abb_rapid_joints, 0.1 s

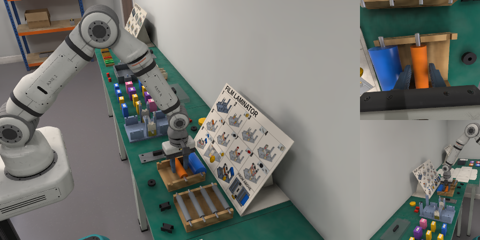R joints 16 43 111 0 27 -103, 539 -135 39, 0 0 -100, -100 5 0, 38. Torso joints 537. Base. Camera 205 -889 789, 35 76 -55, 90 -43 -3
MoveAbsJ [15.8,42.5,110.8,0.2,26.7,-102.9], vmax, fine, tool0;
g_MoveTo 37.6;
Set_torso [536.9];
Set_base [0.0,0.0,0.0];

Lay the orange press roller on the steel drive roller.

MoveAbsJ [15.8,42.9,110.8,0.2,26.3,-102.9], vmax, fine, tool0;
